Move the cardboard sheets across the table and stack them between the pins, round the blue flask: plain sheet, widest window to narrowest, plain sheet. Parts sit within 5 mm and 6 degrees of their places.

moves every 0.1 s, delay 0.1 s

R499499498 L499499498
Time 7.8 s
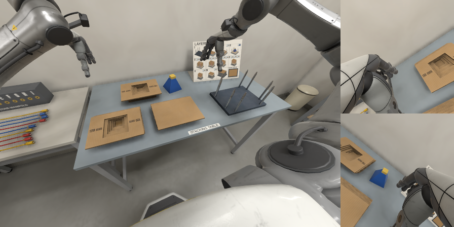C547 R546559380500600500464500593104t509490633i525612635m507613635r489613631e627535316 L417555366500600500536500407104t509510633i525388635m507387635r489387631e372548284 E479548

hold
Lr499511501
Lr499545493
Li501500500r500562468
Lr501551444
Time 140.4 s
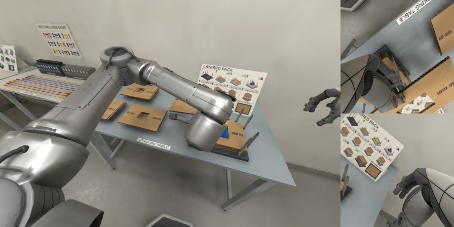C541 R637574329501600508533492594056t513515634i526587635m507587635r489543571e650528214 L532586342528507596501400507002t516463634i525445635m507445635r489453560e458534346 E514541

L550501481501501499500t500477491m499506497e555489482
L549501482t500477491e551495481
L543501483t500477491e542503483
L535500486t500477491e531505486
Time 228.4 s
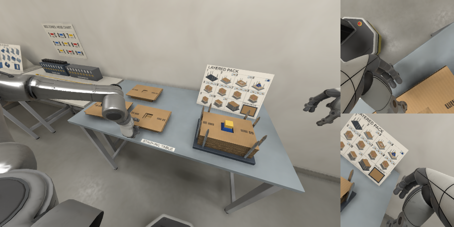C541 R637574329501600508533492594056t513515634i526587635m507587635r489543571e651529214 L453618358525558578518418555038t514477634i526422635m507422635r489456571e372536314 E514541

L503521511t501494500i500504500m500505500
L505524513t501494500i500505500m500505500
L504520512t501495500i500506500m500505500
L503514509t501495500i500505500m500505500
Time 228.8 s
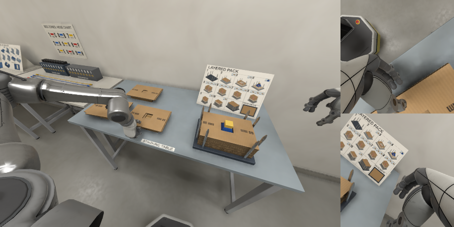C541 R637574329501600508533492594056t513515634i526587635m507587635r489543571e651529214 L454625362525558578518418555029t515471634i526426635m507427636r489456571e375540318 E514541

L502508506t501496500i500506500m500505500
L501503503t501495500i500506500m500505500
Lt501495500i500506500m500505500
L499499500500501500500t500501500i500506500m500506500
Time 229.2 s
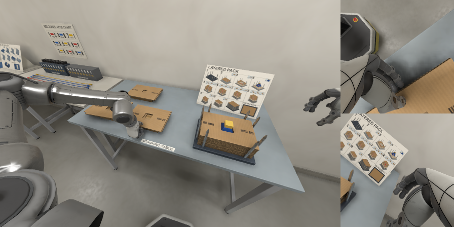C541 R637574329501600508533492594056t513515634i526587635m507587635r489543571e651529214 L455629365525558578518418555017t516466635i526433636m507433636r489456571e377543320 E514541

Li500506500m500506500
Li500506500m500506500
L500500499i500506500m500506500
Lt501495499i499503499m500502499
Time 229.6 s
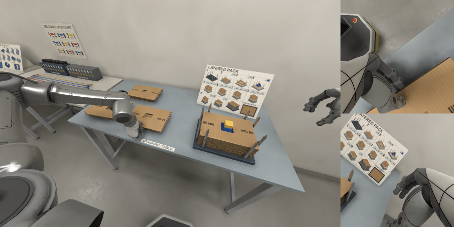C541 R637574329501600508533492594056t513515634i526587635m507587635r489543571e651529214 L455629365526558578518418555010t516467635i526441636m507440636r489456571e377543320 E514541

Lt502485496i498505497m500504497r500500498
Lt502477493i497508496m499507495r500500497
Lt502477492i497510496m499509495r500500497
Lt502478492i498512495m499510494r500500497
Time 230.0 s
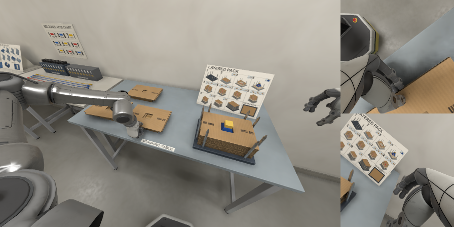C541 R637574329501600508533492594056t513515634i526587635m507587635r489543571e651529214 L455629365526557578518418555006t516464634i525442635m507442635r489456569e377543320 E514541

Lt502479492i498512495r500500497
L499500498501500499500t501479492r500500497
L497498494505500498500t501479493r500499497
L496496490509500497500t501479493m500510495r500499497
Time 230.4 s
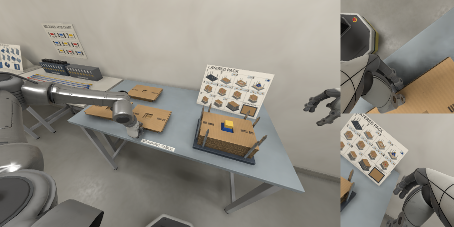C541 R637574329501600508533492594056t513515634i526587635m507587635r489543571e651529214 L455629365526557578518418554005t516463634i526443635m506442635r489456565e377543320 E514541

L497493491513500496500t501479492r500499497e493497492
L498491495516500495500t501479492i497510496
L499488498517500494500t501478492r500499498
L500483499516500494500t501478492
